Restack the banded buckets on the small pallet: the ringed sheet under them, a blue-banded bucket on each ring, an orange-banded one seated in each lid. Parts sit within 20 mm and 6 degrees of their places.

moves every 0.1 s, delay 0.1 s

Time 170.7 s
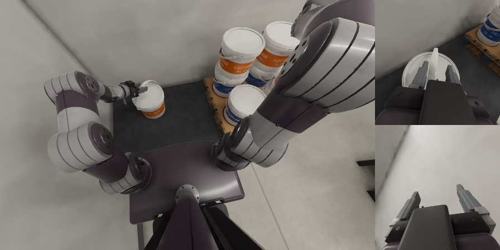C566 R600515379539439569536579549094e545534280 L431660384543557570585501447046e424572303

L514511524
L509507515
L503501505
hold
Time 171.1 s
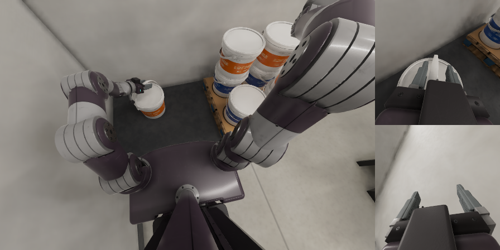C566 R600516379539440569536579549094e544534280 L436663392543558570585500447046e426578309

L500499499500500500460
L500499499500500500460
L500499499500500500460
hold
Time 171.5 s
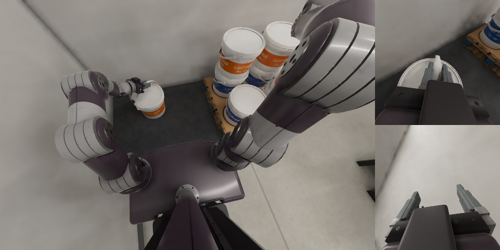C566 R600515379539439569536579549094e544534280 L436663392543558570585501447021e426578309

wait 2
L500490499
L500479499
L501466498
L502458496
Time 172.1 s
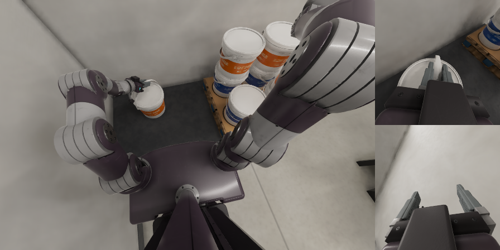C566 R600515379539439569536579549094e545534280 L436660391543558569585500447021e427575307

L503452494
L505450493e509470479
L505448493e510472477
L505447494
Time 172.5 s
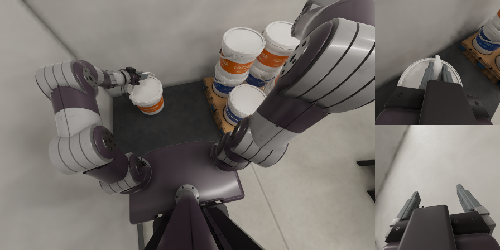C566 R600515379539439569536579549094e545534280 L437641389543558570585500448021e430562300

L505447493
L505447493
L506446493
L506447493
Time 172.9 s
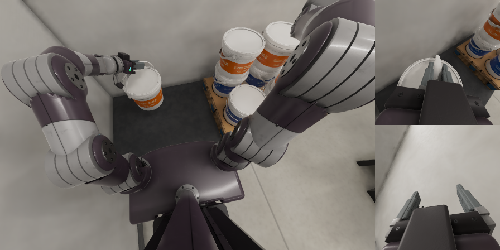C566 R600516379539439569536579549094e544534280 L439620387543558570585500448021e434551290

L505448492
L504447492
L504448492
L505451492
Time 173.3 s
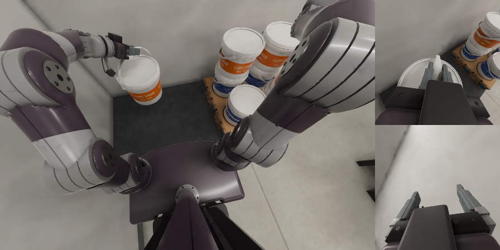C566 R600516379539439569536579549094e545534280 L441599384543558569585500448021e437542282

L504459493
L502466495
L500480497
hold
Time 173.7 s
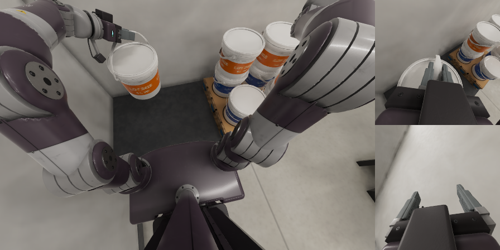C566 R600516379539439569536579549094e544534280 L443582381543558569585500447021e439538276

L500498499
hold
hold
B499497500
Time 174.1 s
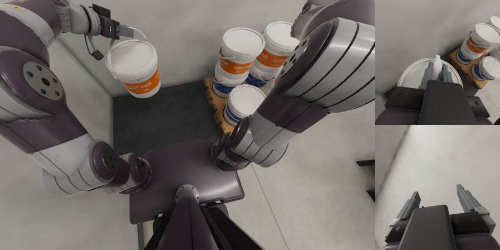C566 R600516379539439569536579549094e544534280 L443580381543558570585500447021e440538276

B497490500
B494483500
B491476500
B489469500
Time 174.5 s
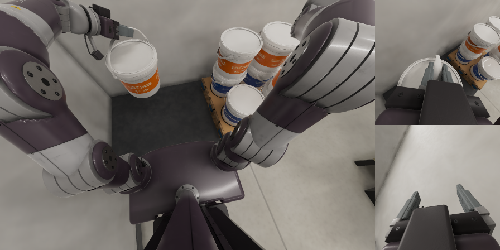C566 R600516379539439569536579549094e544534280 L443580381543557570585500447021e439538276

B487463500
B484457499
B482452499
L502498498 B481448500
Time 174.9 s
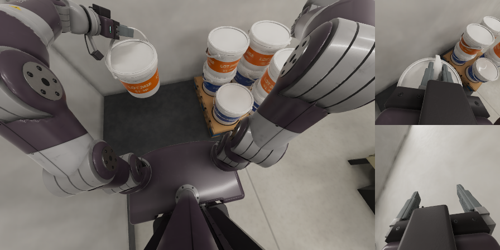C566 R600516379539439569536579549094e542534280 L443580381543557570585500447021e438538276

B480443500
B478438500
B477436499
B476433499
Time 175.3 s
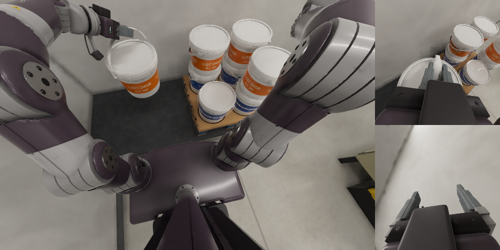C566 R600516379539439569536579549094e541534281 L443580381543558570585500447021e436538276

B475431500
B475431500
B475431499
B475432499
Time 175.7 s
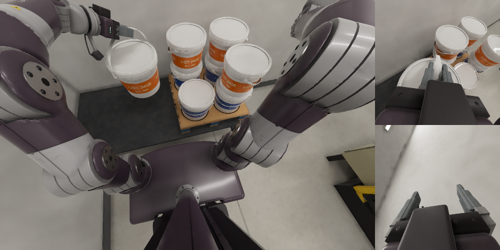C566 R600516379539439569536579549094e540534281 L443580381543558570585500447021e436538276

B476433500
B477435500
B477437500
B479441499
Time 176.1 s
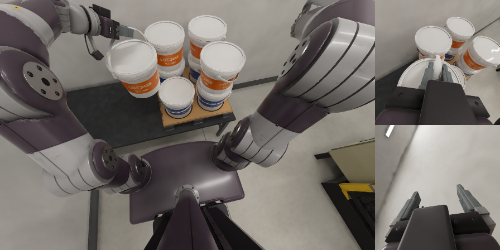C566 R600516379539439569536579549094e541534281 L443580381543558570585500447021e436538276

B481446499
B482450500
B483455500
B486461500
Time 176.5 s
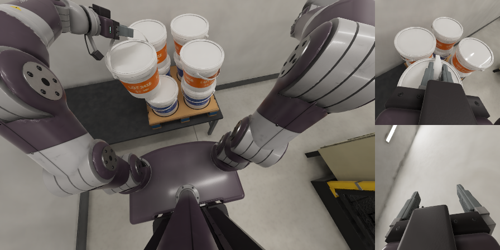C566 R600516379539439569536579549094e542534281 L443580381543558570585500447021e437538276

B488467500
B491473500
B493481499
B495488499
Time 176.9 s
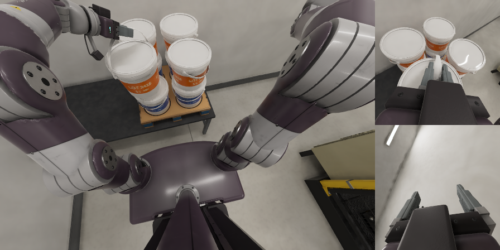C566 R599516379539439569536579549094e543534281 L442580381543558570585501447021e438538276

hold
hold
hold
hold
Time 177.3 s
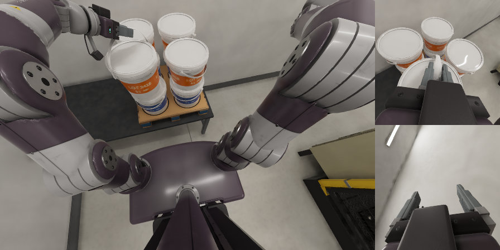C566 R599516379539439569536579549094e544534280 L443580381543558570585500447021e440538276

hold
hold
hold
hold
L501500506
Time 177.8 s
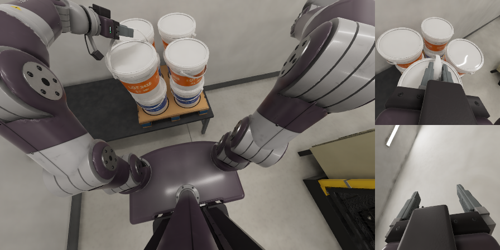C566 R600516379539439569536579549094e544534280 L443580381543558570585500447021e440538276

L503502513
L503503514
L502505511
L500509506
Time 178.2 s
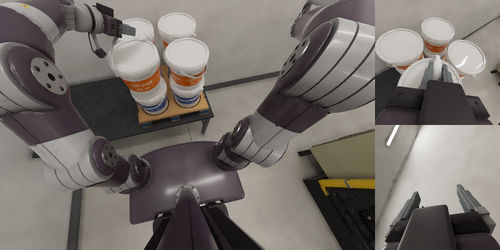C566 R600516379539439569536579549094e544534280 L444581386543558569585500447021e439539280

L499513501
L499513499
L500512499
L500510499
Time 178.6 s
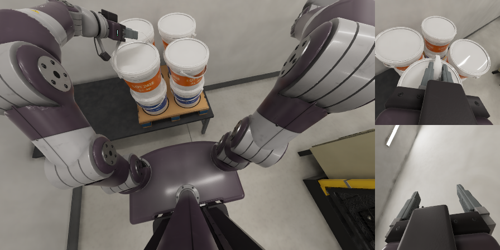C566 R600516379539439569536579549094e544534280 L444586388543557570585500447021e438541282

L501508498
L501507498
L502506499
L501503499
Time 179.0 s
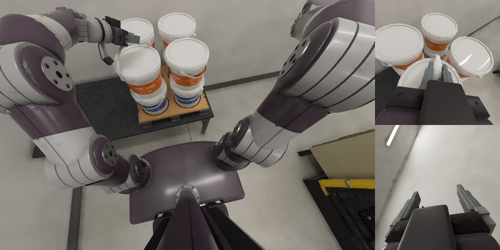C566 R600516379539439569536579549094e544534280 L444591388543557570585500447021e438541283

hold
hold
L500501499500500500525
hold
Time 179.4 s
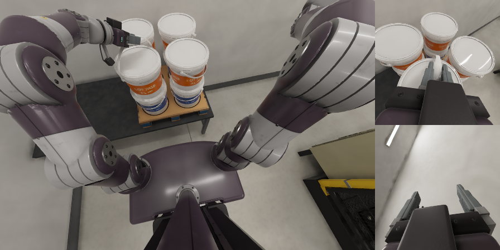C566 R600516379539439569536579549094e544534280 L444591388543557570585501447021e438541283

hold
hold
L494499502
L484498508
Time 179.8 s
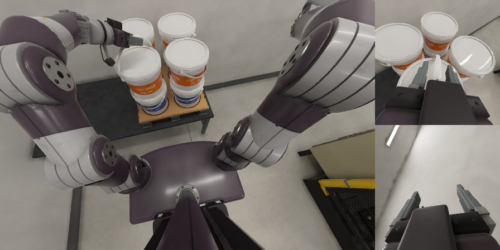C566 R600516379539439569536579549094e544534280 L445592388543558570585501447046e438542283

L476496514
L473493516
L476486513
L483476509
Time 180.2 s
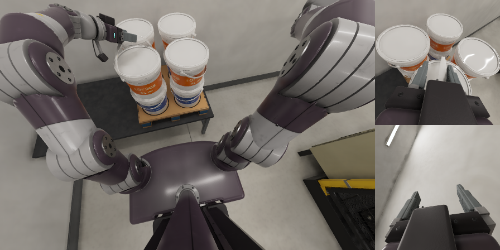C566 R600516379539439569536579549094e545534280 L436591393543558569585501447046e434544289

L491471500
L498473488
L503477475500500500525
L507480463500500500500
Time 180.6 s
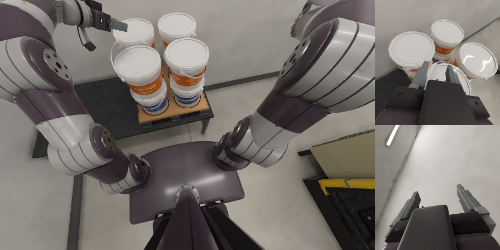C566 R600516379539439569536579549094e545534280 L431580393543558570585501447046e433544289

L509482456500500500540
L509484454500500500523
L508487459
L507489466
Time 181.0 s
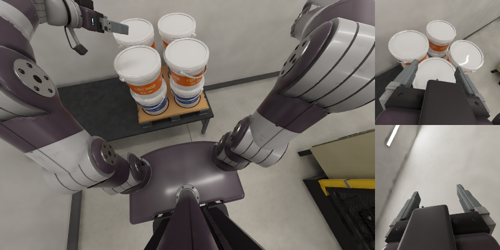C566 R600516379539439569536579549094e544534281 L435573377542557570585501448094e438537274

L505492477
L502496489
hold
L500500500
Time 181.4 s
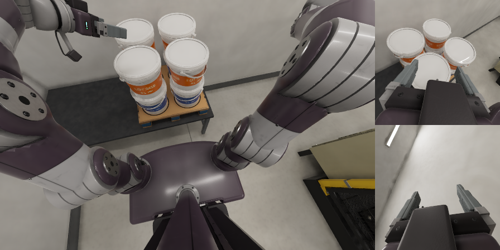C566 R600516379539439569536579549094e544534281 L437569367542557570585501448094e442535265

hold
hold
hold
hold
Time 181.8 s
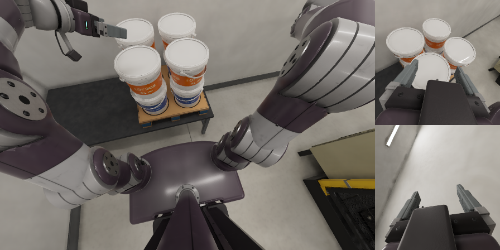C566 R600516379539439569536579549094e544534280 L437570367543558570585501447094e442535265

hold
hold
hold
hold
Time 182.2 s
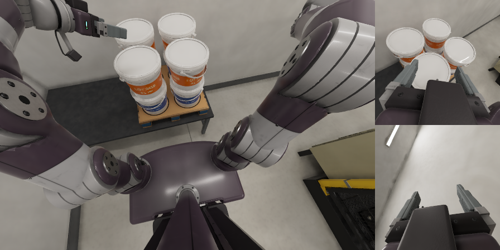C566 R600516379539439569536579549094e544534280 L437570367543558570585501447094e442535265

hold
hold
hold
hold
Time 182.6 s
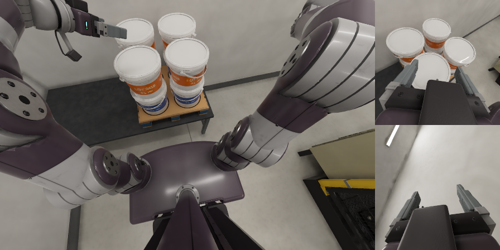C566 R600516379539439569536579549094e544534281 L437570367543558570585501447094e442535265

done
